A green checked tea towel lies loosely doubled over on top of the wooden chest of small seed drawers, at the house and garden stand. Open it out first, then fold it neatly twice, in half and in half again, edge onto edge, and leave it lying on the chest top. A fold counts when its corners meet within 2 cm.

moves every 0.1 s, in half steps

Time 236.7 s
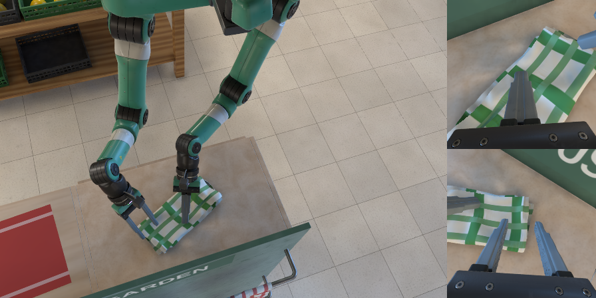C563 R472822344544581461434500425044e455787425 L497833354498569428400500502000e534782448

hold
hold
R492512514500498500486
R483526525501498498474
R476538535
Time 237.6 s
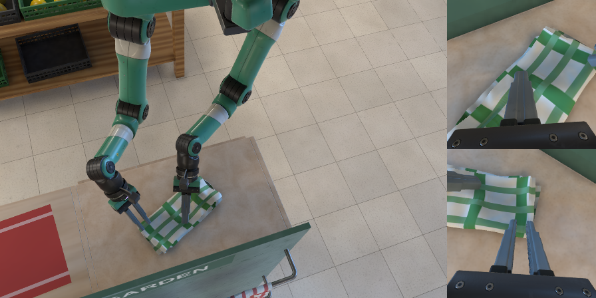C563 R467830351544581462435500424016e454789431 L497833354498569428400500502000e534782448

R495518506
R494510508
R490506510
R489502511
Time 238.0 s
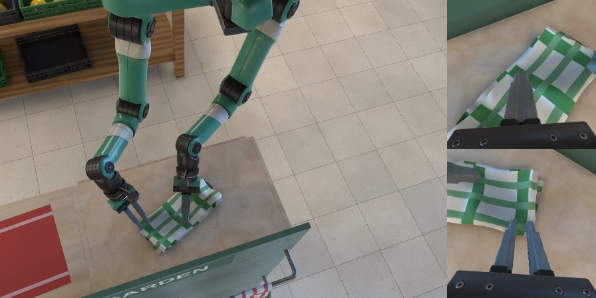C563 R466832352545581462435500424016e454790433 L497833354498569428400500502000e534782448

R487502510
R488502509
R491504508
R494506505
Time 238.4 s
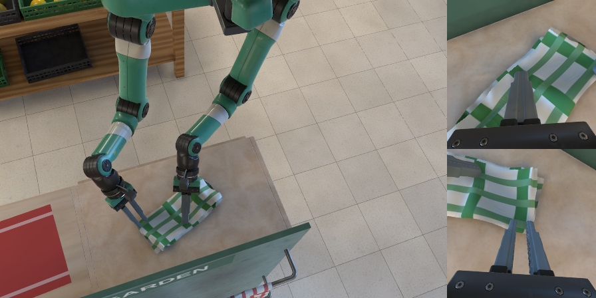C563 R464833353545581462435500424016e454790434 L497833354498569428400500502000e534782448

R496506505
hold
R499502502
R500494500
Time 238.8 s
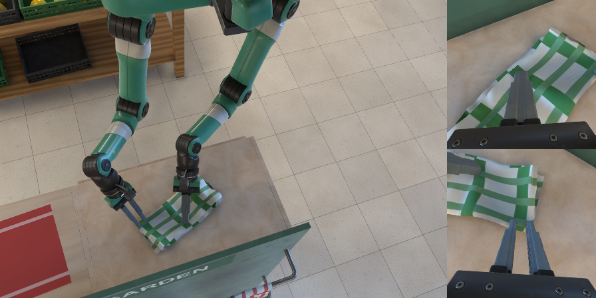C563 R464833354545581462435500424016e454790434 L497833354498569428400500502000e534782448

R502480497500500500508
R513462490
R520448480500500500520
R530448468
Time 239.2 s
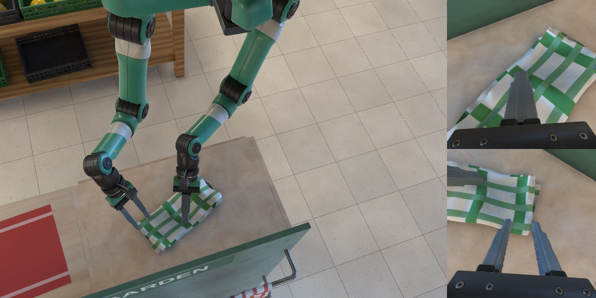C563 R466827352544581462435500424036e454789432 L497833354498569428400500502000e534782448

R533456460500500500510
R531470456
R526482462
R518492473
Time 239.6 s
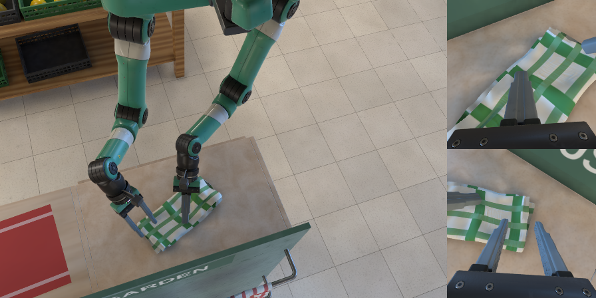C563 R471822345544581462434500424044e454787426 L497833354498569428400500502000e534782448

hold
hold
hold
hold
R502500494501500498496
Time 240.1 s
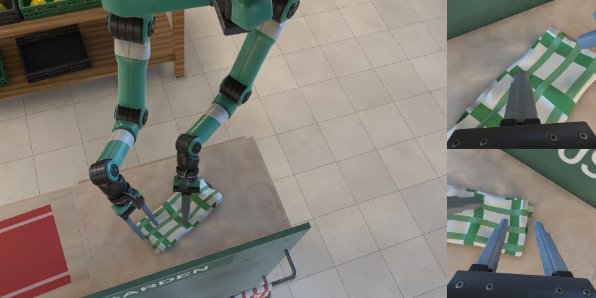C563 R472822344544581462434500424044e454787424 L497833354498569428400500502000e534782448

R505502486502500497484
R512504471506500495500
R519508459508500493490
R525516448509500492500
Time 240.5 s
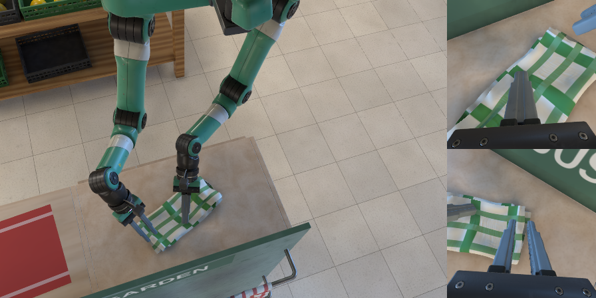C563 R474823339547581464435505425018e454785420 L497833354498569428400500502000e534782448

R525524444510500490500
R523526450509500492500
R518526461508502493500
R511530476
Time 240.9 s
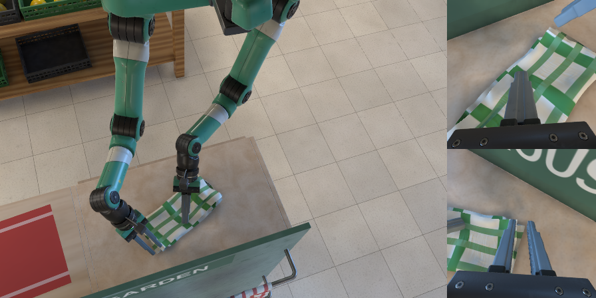C563 R478827331551580468435512425018e454780410 L497833354498569428400500502000e534782448

R504534488
R502534497500500500500
R500528500
R500520500
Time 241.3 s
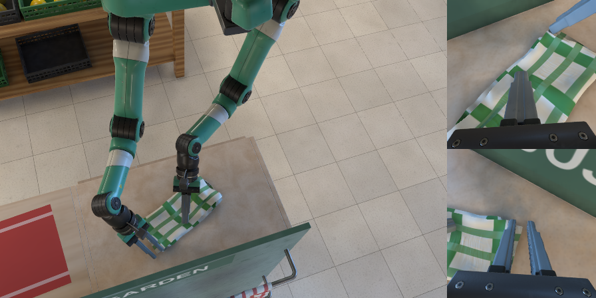C563 R478832330551580469435513425018e454779409 L497833354498569428400500502000e534782448

R500514500
hold
R500504500500500500494
R500504503
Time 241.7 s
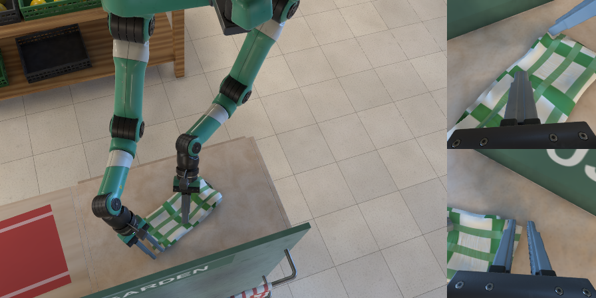C563 R478833330551580469435512425017e454779409 L497833354498569428400500502000e534782448

R504502505500500500490
R505502506
R507502508502500501495
R507502508
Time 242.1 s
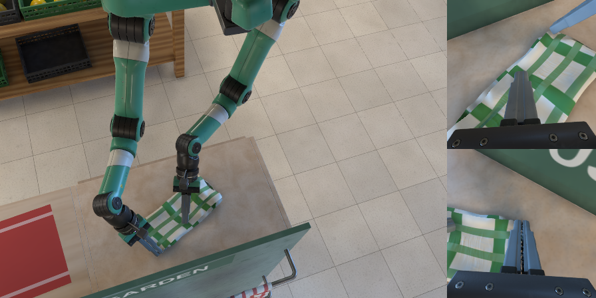C563 R479833331551580469435512425001e454779409 L497833354498569428400500502000e534782448

R505502506
R504502508500500500500
hold
hold
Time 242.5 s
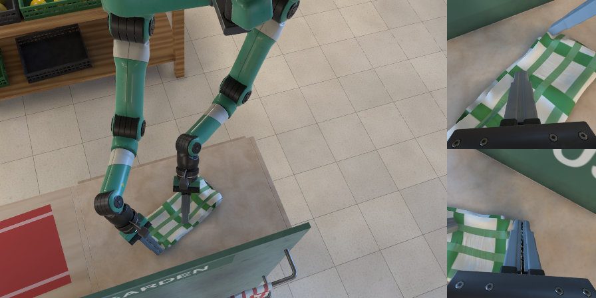C563 R479833331551580469435512425001e454780410 L497833354498569428400500502000e534782448

R499504502500500500513
R498504499
R495504496500500500523
R493504492
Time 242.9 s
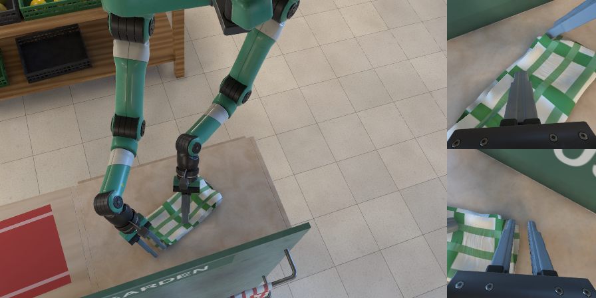C563 R479833331552580469435513425023e454780410 L498833355498569428400500502000e534782448

R490502487499500502509
R488496486
R490486487500502503507
R493470490
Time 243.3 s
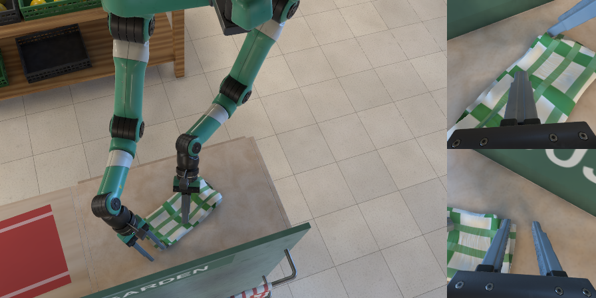C563 R478832330551580469435512425035e454779408 L497833354498569428400500502000e534782448

R495454496500500500508
R492450514496500502500
R488454536494500505500
R481464558490500510500
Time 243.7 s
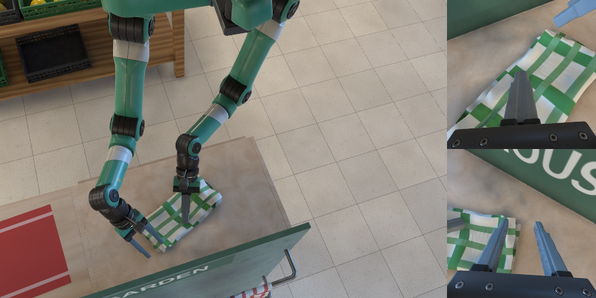C563 R476824332549580467434509425043e454780411 L497833354498569428400500502000e534782448

R478472569489500511500
R480482563490500510500
R486492547492500507500
R492498527495498504500
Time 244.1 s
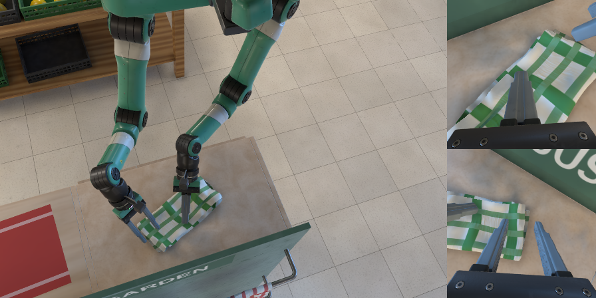C563 R473821342545581462434501425043e455786422 L497833354498569428400500502000e534782448

R497500513
hold
R502500501500500500500
R500500500
hold
R500498500500500500503 L500500503503500500510
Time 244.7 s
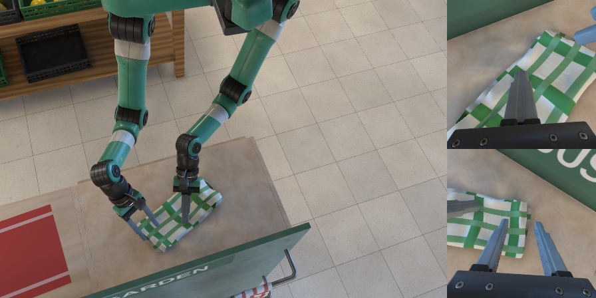C563 R473821343544581461434500425043e455787423 L497833354498569428400500502000e534782448

R497496500 L500488503503500500507
R494490501500498500508 L505470506500500500517
R492480501500496500500 L510448513493500500500
R488474503500494500506 L525438524487502500527
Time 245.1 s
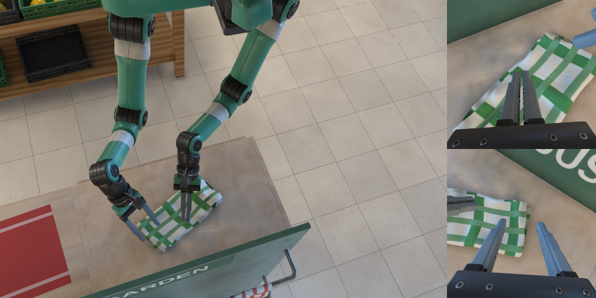C563 R472820343545581462435500424051e454786423 L498829355498569428400500502010e535783449

R485470503498492499500 L542440540480504500500
R482470504498492499506 L561450552477506500522
R482468504498492499500 L572464560474506501500
R481468505498492499506 L577476564472508501516
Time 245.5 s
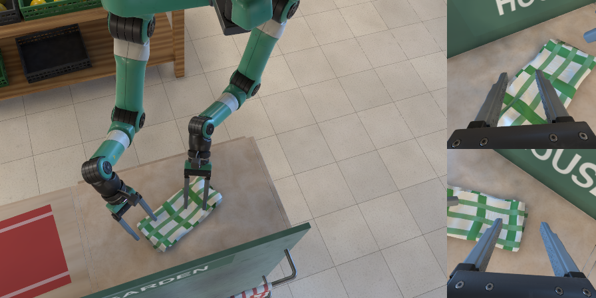C563 R469814343547580463438500421063e452785421 L506820363496560420400500505046e544789461

R481468505498492496500 L579486568472510501500
R480468507498492496506 L580492569472512501516
R478470506498492496500 L578494570473512502500
R477472507498492496500 L575496573475512503500
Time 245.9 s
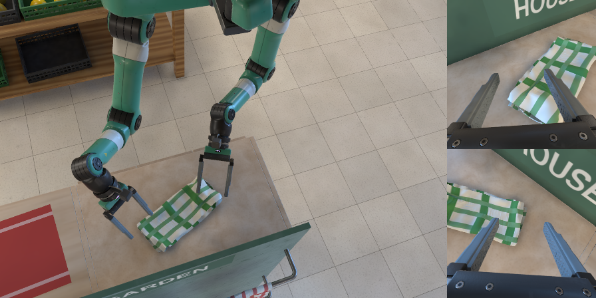C563 R466809345550579464442500419075e450784419 L520818374490547412401500512076e558792480

R475472506496492495500 L573498576478512503500
R474472508495492494500 L567498577480510503500
R475474509495492494500 L559500571483510502500
R480480507495492494500 L548502559488508503500
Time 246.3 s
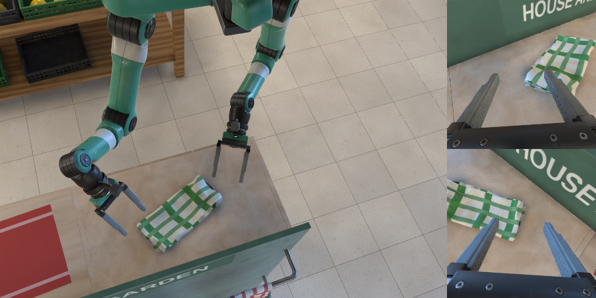C563 R462804346555576465446500416075e446783417 L531818387483536408402500518076e565788499

R485486506 L534502544490506503500
R492492504 L522500527
R496496502
hold
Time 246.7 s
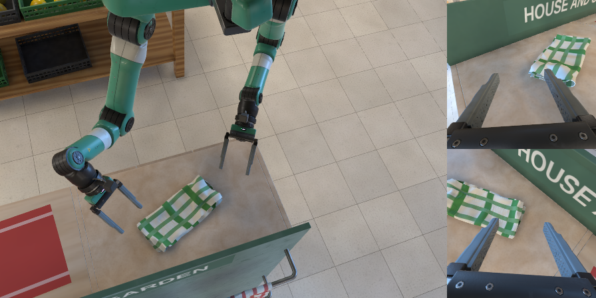C563 R460803347557575465448500415075e445782417 L535818393480532407402500521076e565785507

hold
hold
L500492500501498498500
L503480500504494498500
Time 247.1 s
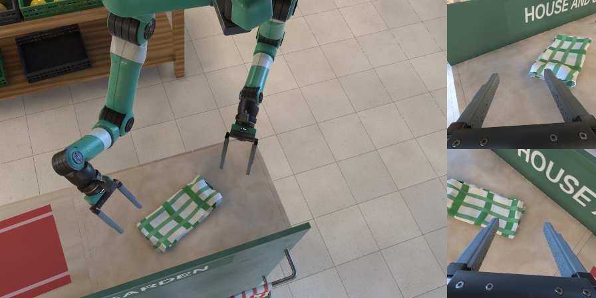C563 R460802347557575465448500415075e445782417 L535817393481532407402500521076e565785508

L506458499510488497500
L511438499514480498500
L514422495517476498500
L515420497520476497500
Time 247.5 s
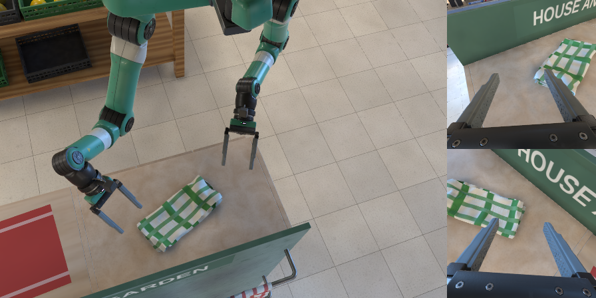C563 R460802347557575465448500415075e445782417 L537807392491540409401500510076e568786505

L511434499517480498500
L507456500513486500500
L504478501507492500500
L503490500
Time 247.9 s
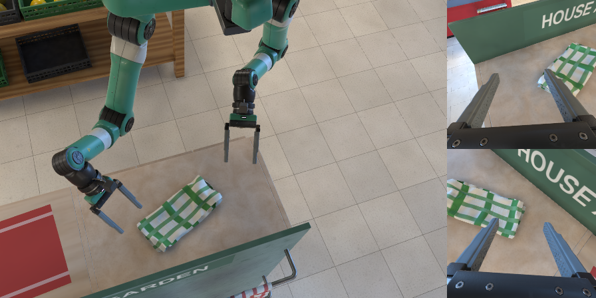C563 R460802347557575465448500415075e445782417 L538800392498546411400500502076e568788498

hold
hold
hold
hold
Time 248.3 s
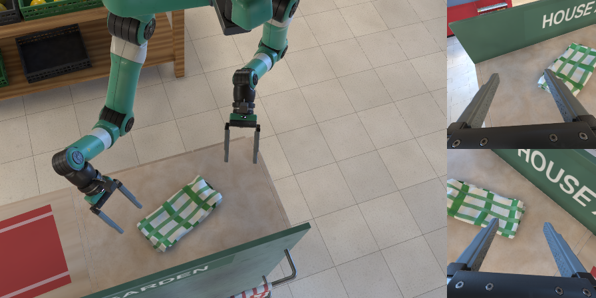C563 R460802347557575465448500415075e445782417 L538799392498546411400500502076e567788498

hold
hold
hold
hold
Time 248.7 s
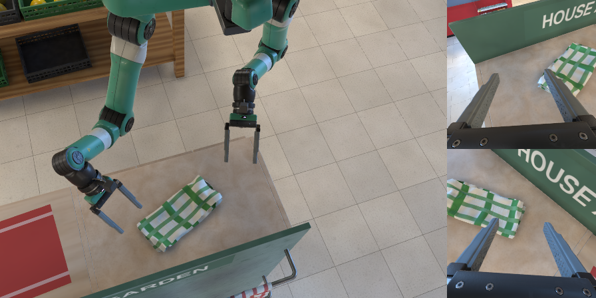C563 R460802347557575465448500415075e445782417 L538799392498546411400500502076e567788498

done
